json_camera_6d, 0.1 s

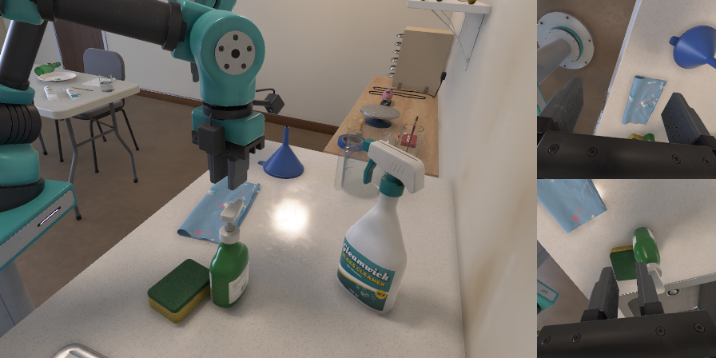R -62 -6 537, -5 86 50, 86 30 -43, 24. L -131 -255 872, -5 86 50, 97 17 -19, 94. Camera 1373, 5 -86 -51
{"right": {"position": [-0.062, -0.006, 0.537], "rotation": [0.516, -0.410, 0.752, 0.855, 0.296, -0.426], "gripper": 0.024}, "left": {"position": [-0.131, -0.255, 0.872], "rotation": [0.250, -0.477, 0.842, 0.967, 0.167, -0.192], "gripper": 0.094}}

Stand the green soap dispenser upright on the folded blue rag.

{"right": {"position": [-0.059, -0.001, 0.511], "rotation": [0.463, -0.428, 0.776, 0.885, 0.270, -0.379], "gripper": 0.062}, "left": {"position": [-0.131, -0.255, 0.872], "rotation": [0.249, -0.478, 0.842, 0.967, 0.168, -0.191], "gripper": 0.094}}
